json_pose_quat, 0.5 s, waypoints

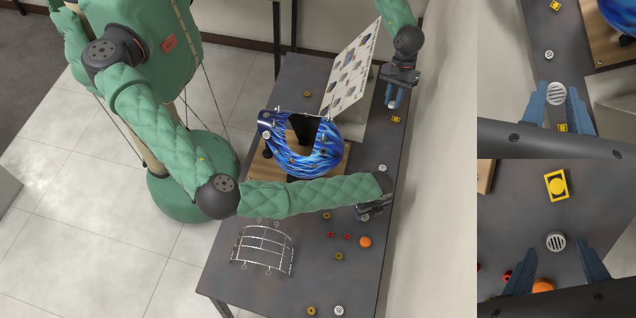R 924 -188 758, 0 0 -100, 72 70 0, 50. L 883 131 968, 8 -42 -91, -92 33 -23, 24. Base. Camera 880 -822 2044, -30 44 -85, 90 43 -10
{"right": {"position": [0.924, -0.188, 0.758], "rotation": [0.000, -0.390, -0.921, -0.001], "gripper": 0.050}, "left": {"position": [0.883, 0.131, 0.968], "rotation": [0.086, 0.543, -0.812, 0.198], "gripper": 0.024}, "base": [0.000, 0.000, 0.000]}

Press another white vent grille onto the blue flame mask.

{"right": {"position": [0.923, -0.188, 0.758]}, "left": {"position": [0.782, 0.115, 1.041], "rotation": [0.063, 0.289, -0.916, 0.270], "gripper": 0.000}}
